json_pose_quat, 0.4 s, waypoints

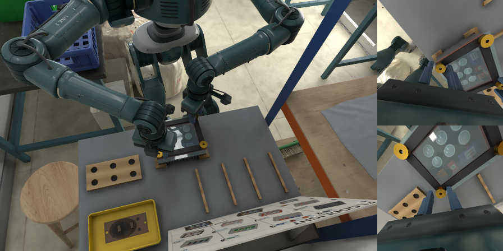R 472 -263 77, 0 1 -100, 63 78 1, 33. L 399 -98 78, 0 -1 -100, 50 -86 1, 33. Base. Camera 759 -321 738, -44 24 -86, 44 90 3
{"right": {"position": [0.472, -0.263, 0.077], "rotation": [0.002, -0.334, -0.942, -0.005], "gripper": 0.033}, "left": {"position": [0.399, -0.098, 0.078], "rotation": [0.005, 0.966, 0.260, -0.001], "gripper": 0.033}, "base": [0.000, 0.000, 0.000]}

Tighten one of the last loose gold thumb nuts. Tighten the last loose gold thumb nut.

{"right": {"rotation": [0.003, 0.107, -0.994, -0.004], "gripper": 0.000}, "left": {"position": [0.398, -0.098, 0.079], "rotation": [0.002, 0.786, 0.619, -0.002], "gripper": 0.000}}
